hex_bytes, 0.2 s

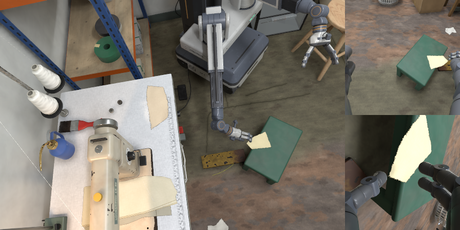R 236 1485 433, 71 68 -18, 66 -73 -16, 42, tips 0 -30 146, 12 29 147, -12 29 147. L 571 1095 695, 2 53 -85, -100 -3 -3, 126, tips 0 75 145, 12 -74 147, -12 -74 147. Camera 1697, -14 91 39, 99 15 0

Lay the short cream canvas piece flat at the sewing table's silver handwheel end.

7FA73C87580086F78EAA6800800800800800800800800800800801801800800800000800800800800800800800800800
